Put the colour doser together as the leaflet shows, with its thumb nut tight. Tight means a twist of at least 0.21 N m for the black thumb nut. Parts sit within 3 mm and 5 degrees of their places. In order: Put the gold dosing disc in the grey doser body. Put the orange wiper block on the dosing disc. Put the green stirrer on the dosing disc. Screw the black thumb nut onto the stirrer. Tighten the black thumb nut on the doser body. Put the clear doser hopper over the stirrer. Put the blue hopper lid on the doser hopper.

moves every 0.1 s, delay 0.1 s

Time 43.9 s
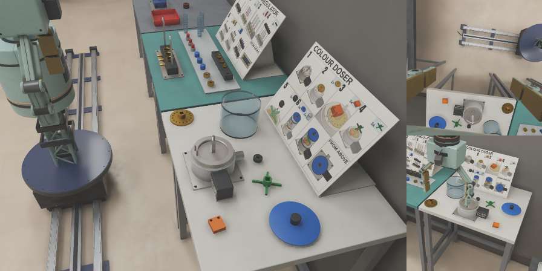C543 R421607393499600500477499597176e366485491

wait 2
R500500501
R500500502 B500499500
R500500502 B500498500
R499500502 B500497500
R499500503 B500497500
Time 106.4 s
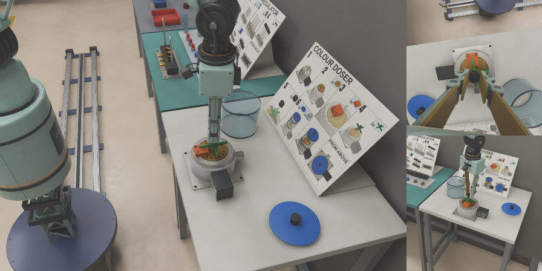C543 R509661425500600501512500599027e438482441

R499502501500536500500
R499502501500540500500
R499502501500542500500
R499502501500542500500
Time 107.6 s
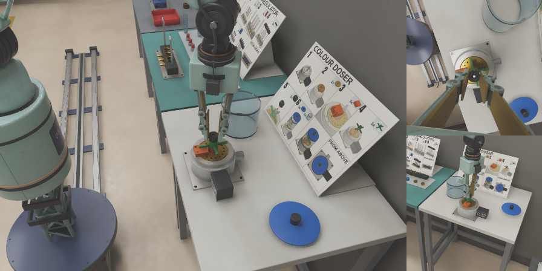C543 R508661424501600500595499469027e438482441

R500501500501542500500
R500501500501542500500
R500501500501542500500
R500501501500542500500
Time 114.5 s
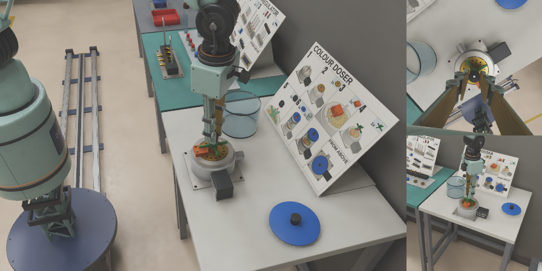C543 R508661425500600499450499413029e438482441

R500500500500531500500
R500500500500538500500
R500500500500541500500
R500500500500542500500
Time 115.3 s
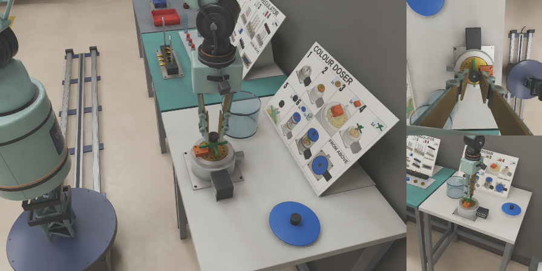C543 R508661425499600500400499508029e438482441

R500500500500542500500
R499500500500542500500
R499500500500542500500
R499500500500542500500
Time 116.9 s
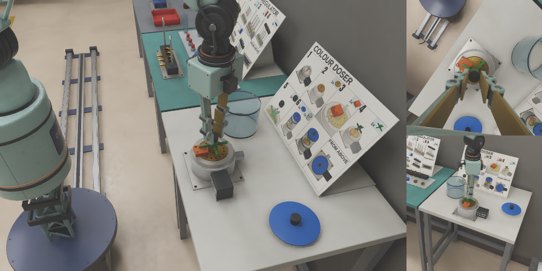C543 R509661424501600500583499556029e438482441

R500500501500542500500
R500500501501541500500
R500500501501542500500
R500500500501542500500
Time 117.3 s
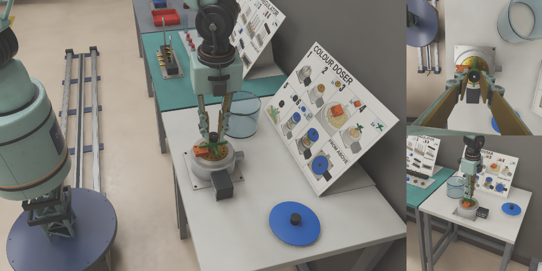C543 R508661424501600500600499499029e438482441

R500500501500542500500
R500501501500542500500
R500501501501542500500
R500501501501542500500
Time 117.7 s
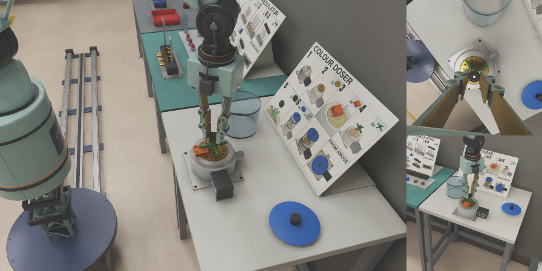C543 R508661424501600500581499441029e438482441

R500501501500542500500
R500501501500542500500
R500501500501541500500
R500501501501536499500
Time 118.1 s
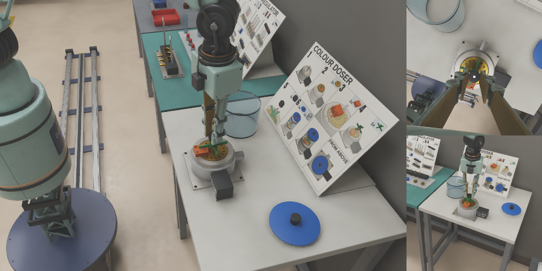C543 R508661424501600500533499405029e438482441

R500501501500529500500
R500501501500517501500
hold
hold
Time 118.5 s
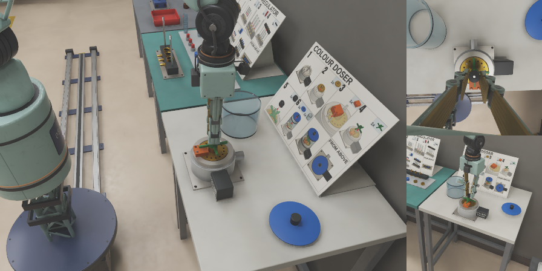C543 R508661424500600499505499400028e438483441

R500500500500501499500
R500500500500502500500
R500500501500502500500
R500500501500503500500
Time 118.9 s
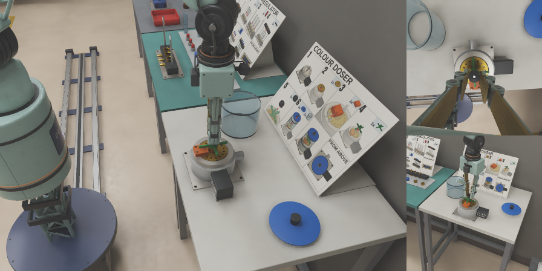C543 R508661424500600499502499400028e438482441

R500500501500503500500
R500500500500503500500
hold
hold
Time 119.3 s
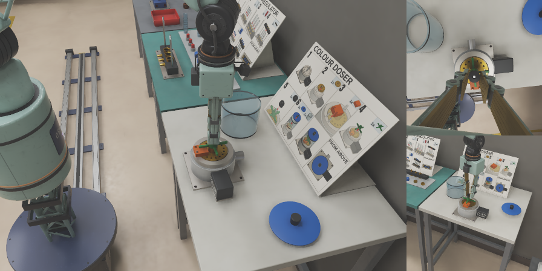C543 R507661424501600499498499400028e438482441

R500500501500499500514
R500500501500499500511
hold
hold
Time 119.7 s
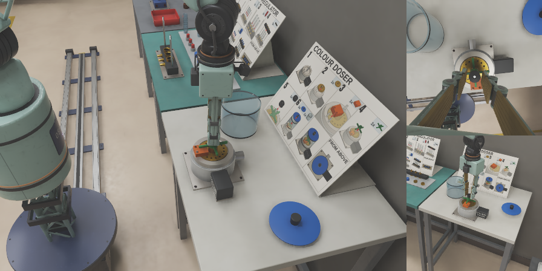C543 R507662425501600499499499400040e438482441

R501500499500499500500
R501500499500489500500
R500500500500478500500
R499500500500467500500
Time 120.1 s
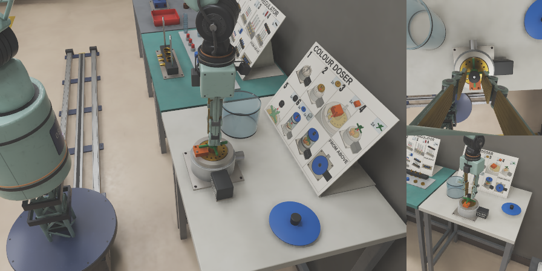C543 R508661424501600499514499401040e438482441

R499500500500461500500
R500500500500458500500
R500500500500458500500
R500500500500458500500
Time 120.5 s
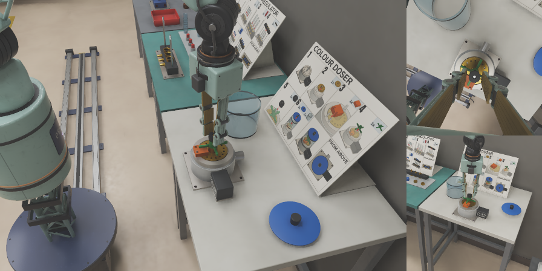C543 R508661424501600500567499426040e438482441

R500500500500458500500
R501500500500458500500
R501501500500458500500
R500501500500458500500
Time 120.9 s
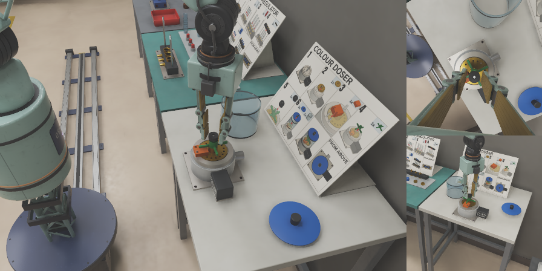C543 R508662424501600500598499478040e438482441

R500500500500458500500
R500499500500458500500
R500500500500458500500
R500500500500458500500
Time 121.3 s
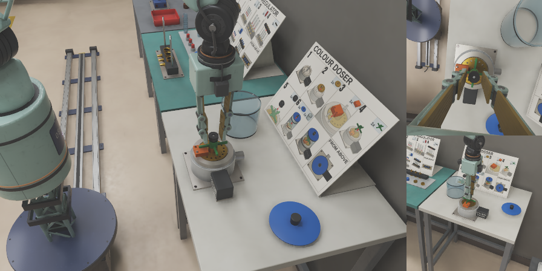C543 R509662424501600501592499538040e438482441

R500500500500458500500
R500500500499457500500
R499500500499458500500
R500500500500458500500
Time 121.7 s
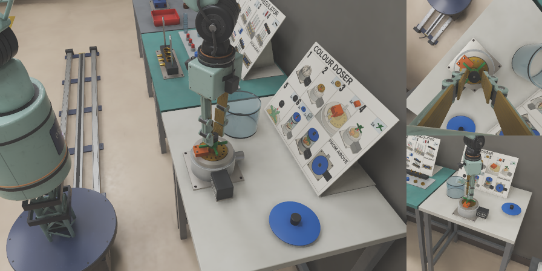C543 R509662425500600500553500585040e438482441

R500500500500458500500
R500500500500458500500
R500500500500458500500
R500500499500458500500
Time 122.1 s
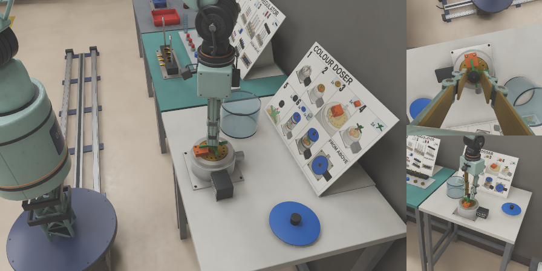C543 R509662425500600501494499600040e438482441

R500501500500458500500
R500500501500458500500
R500500500500458500500
R500500500500458500500
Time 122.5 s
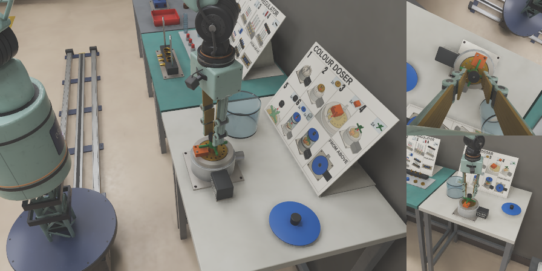C543 R508662425500600500437499578040e438483441

R500500500500458500500
R500500500500458500500
R500500500500458500500
R500500500500460500500
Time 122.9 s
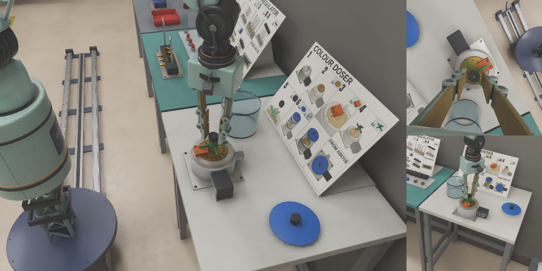C543 R508662425499600500404499528040e438483441

R500500500500466500500
R500500500500476500500
R500500500500488500500
hold
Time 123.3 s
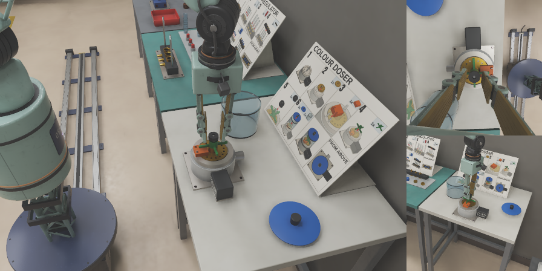C543 R508662425499600500400499491040e438483441

hold
R500500500500501500460
hold
hold
hold
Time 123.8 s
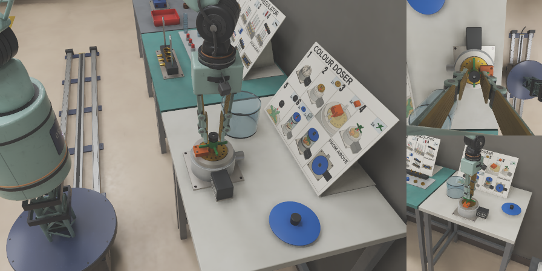C543 R508662425499600500400499491029e438483441

hold
R500500500500504500500
R500500500500509500500
R500500500500516500500
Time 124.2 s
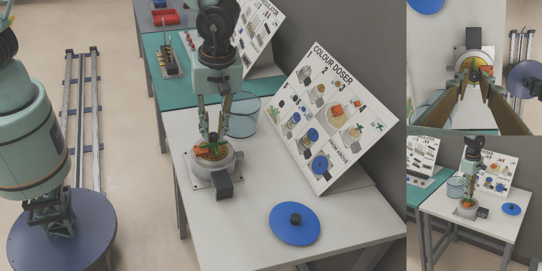C543 R508662425499600500400499495029e438483441

R500500500500521500500
R500500500500526500500
R500500500500531500500
R500500500500534500500
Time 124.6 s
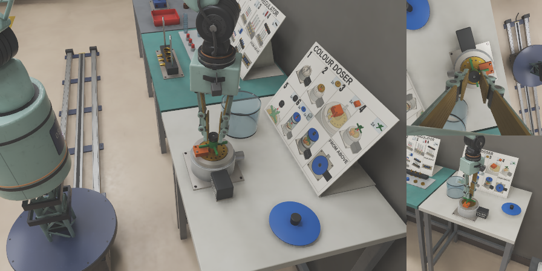C543 R508662425499600500404499528029e438483441

R499500500500534500500
R500500500500534500500
R500500500500534500500
R500500500500534500500
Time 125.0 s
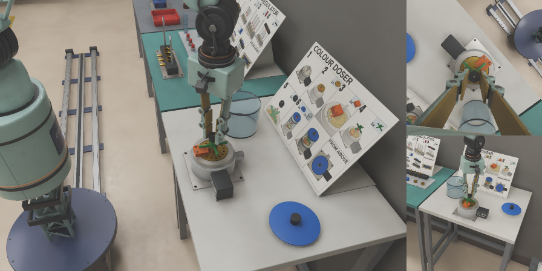C543 R508662425499600500429499571029e438483441

R500500500500534500500
R500500500500534500500
R499500500500533500500
R499500500500529500500
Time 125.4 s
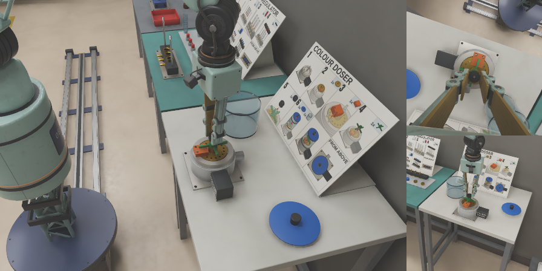C543 R509662425500600501472499596029e438483441

R499500500500525501500
R499500500500519501500
R499500500500514500500
R499500500500507500500
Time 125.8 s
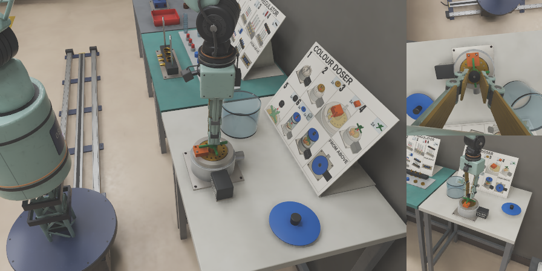C543 R509662425499600501505499600029e438483441

hold
R499500500500500501500
hold
R499500501500500500500
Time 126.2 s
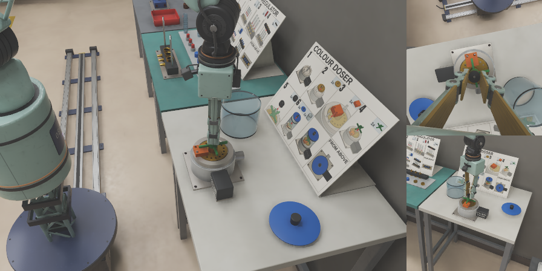C543 R509662425500600501509499600029e438483441

R499500501500504500500
R499500500500509500500
R499500500500515500500
R499500500500520500500
